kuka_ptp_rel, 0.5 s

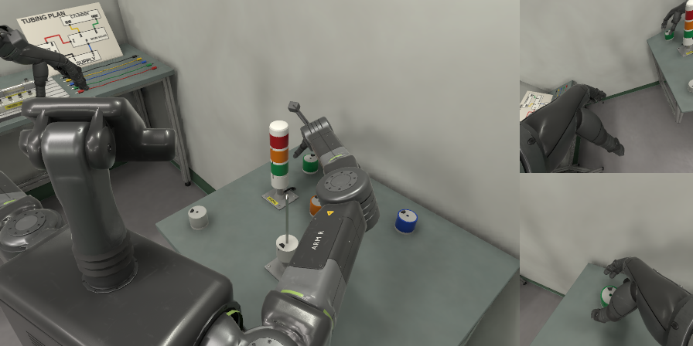R joints 100 0 -111 39 87 -34 77, 759 47 81, 16 53 -83, 96 -28 0, 76, tips 15 1 124, 24 92 126, 6 92 125, -10 41 66, -22 39 60. L joints 95 82 -25 97 88 -116 11, 338 502 359, 0 0 -100, -100 0 0, 96, tips 15 12 123, 21 -106 124, 4 -106 125, -13 -107 122, -28 -104 102. Torso joints 215. Base. Camera -108 -324 732, 66 42 -62, 50 -86 -5

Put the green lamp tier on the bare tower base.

R: PTP_REL {A1 -0.58, A2 -0.38, A3 -0.21, A4 -0.51, A5 -0.64, A6 0.15, A7 0.84}
R: GRIP(76.0)
L: PTP_REL {A1 -0.08, A2 0.08, A3 -0.05, A4 0.03, A5 0.05, A6 0.12, A7 0.00}
